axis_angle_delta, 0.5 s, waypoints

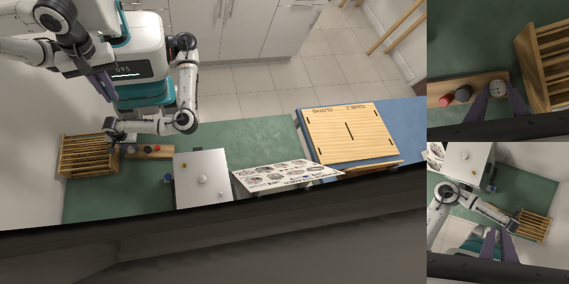R 302 -20 501, 8 4 -100, 15 -99 -3, 12. L 294 -90 47, 0 0 -100, -17 -99 0, 43. Base. Camera 723 187 1056, -37 14 -92, 18 98 8

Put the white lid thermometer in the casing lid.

right position: 0.1 0.0 0.0; rotation: -0.55 -0.44 0.71 0.7
left position: 0.0 0.0 2.5; rotation: -0.16 0.34 0.92 0.7; gripper: 3.3
base: 0.0 0.0 0.0
